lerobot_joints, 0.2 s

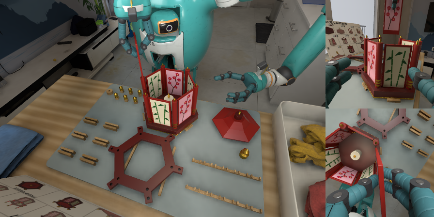R joints 129 37 -85 95 116 -87 143, 398 29 1098, 5 -6 -100, 49 -87 7, 0, tips 0 -8 145, 12 7 146, -12 8 146. L joints 86 98 -147 115 -132 -72 -89, 301 296 935, 50 -86 0, -86 -50 0, 89, tips 0 54 145, 12 -53 146, -12 -53 147. Torso joints 466. Base. Camera 796 265 1340, -62 -27 -74, -33 94 -7
{"right_j1.pos": 129.2, "right_j2.pos": 36.6, "right_j3.pos": -85.2, "right_j4.pos": 94.6, "right_j5.pos": 116.3, "right_j6.pos": -87.3, "right_j7.pos": 143.4, "right_grip.pos": 0, "right_thumb_x.pos": 0.0, "right_thumb_y.pos": -8.1, "right_thumb_z.pos": 144.7, "right_index_x.pos": 11.5, "right_index_y.pos": 7.5, "right_index_z.pos": 146.2, "right_middle_x.pos": -11.5, "right_middle_y.pos": 7.9, "right_middle_z.pos": 145.8, "left_j1.pos": 86.3, "left_j2.pos": 97.6, "left_j3.pos": -146.6, "left_j4.pos": 115.5, "left_j5.pos": -131.8, "left_j6.pos": -72.4, "left_j7.pos": -89.1, "left_grip.pos": 71, "left_thumb_x.pos": 0.0, "left_thumb_y.pos": 53.6, "left_thumb_z.pos": 145.2, "left_index_x.pos": 11.5, "left_index_y.pos": -52.6, "left_index_z.pos": 146.5, "left_middle_x.pos": -11.5, "left_middle_y.pos": -52.8, "left_middle_z.pos": 146.8, "t1.pos": 466.0, "forward.pos": 0.0, "left.pos": 0.0, "turn_left.pos": 0.0}

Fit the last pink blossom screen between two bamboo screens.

{"right_j1.pos": 127.6, "right_j2.pos": 36.6, "right_j3.pos": -85.8, "right_j4.pos": 95.5, "right_j5.pos": 115.3, "right_j6.pos": -85.8, "right_j7.pos": 144.0, "right_grip.pos": 0, "right_thumb_x.pos": 0.0, "right_thumb_y.pos": 16.0, "right_thumb_z.pos": 130.7, "right_index_x.pos": 11.5, "right_index_y.pos": -13.6, "right_index_z.pos": 135.5, "right_middle_x.pos": -11.5, "right_middle_y.pos": -10.8, "right_middle_z.pos": 136.4, "left_j1.pos": 86.3, "left_j2.pos": 97.5, "left_j3.pos": -146.6, "left_j4.pos": 115.5, "left_j5.pos": -131.8, "left_j6.pos": -72.4, "left_j7.pos": -89.0, "left_grip.pos": 71, "left_thumb_x.pos": 0.0, "left_thumb_y.pos": 53.9, "left_thumb_z.pos": 145.2, "left_index_x.pos": 11.5, "left_index_y.pos": -53.1, "left_index_z.pos": 146.3, "left_middle_x.pos": -11.5, "left_middle_y.pos": -53.4, "left_middle_z.pos": 146.7, "t1.pos": 466.0, "forward.pos": 0.1, "left.pos": 0.0, "turn_left.pos": 0.0}
